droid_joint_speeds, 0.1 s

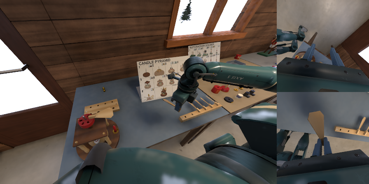R joints 85 81 -84 137 -89 94 33, 296 -303 188, -3 -3 -100, 39 -92 2, 8. L joints 109 93 -89 110 97 -109 -45, 327 469 286, 0 0 -100, 89 45 0, 51. Torso joints 397. Base. Head -20 43. Camera 107 -28 549, 68 -25 -69, -34 -94 0

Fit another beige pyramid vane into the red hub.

[0.21, -0.71, 0.27, 0.13, 0.43, 0.22, 0.28, 0.95, 0.00, 0.00, 0.01, 0.00, 0.00, 0.00, 0.00, 0.54, 0.000, 0.000, 0.000, 0.00, 0.00, 0.00]
